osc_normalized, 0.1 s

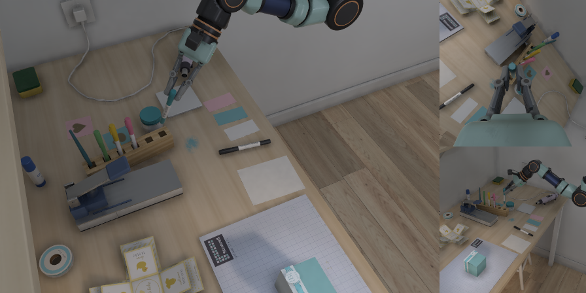R 472 -168 221, 70 -4 -71, 32 -87 37, 13. Base. Camera 879 314 816, -47 -40 -79, -65 76 0

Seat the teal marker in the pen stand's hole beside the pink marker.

[0.036, -0.096, 0.003, 0.161, 0.003, -0.135, 1.00, 0.000, 0.000, 0.000]
